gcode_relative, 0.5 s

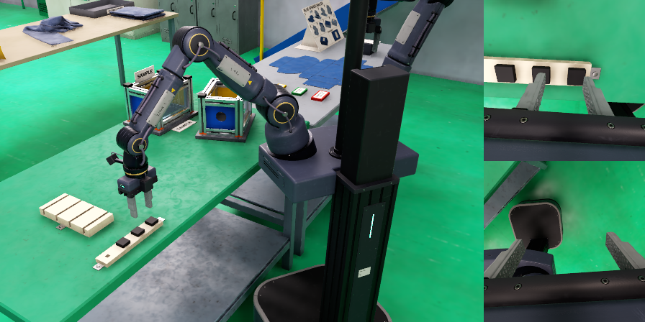R 332 -295 352, 0 0 -100, 0 -100 0, 110. L 6 663 75, 0 -1 -100, 55 -84 1, 50. Base. Camera -1194 837 888, 81 -33 -49, -38 -92 0

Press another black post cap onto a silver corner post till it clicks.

T1 G91 G1 X-0.2 Y0.4 Z0.1
T2 G91 G1 X-26.8 Y18.7 Z-18.0 A0.4 B0.2 C0.9 S49.9
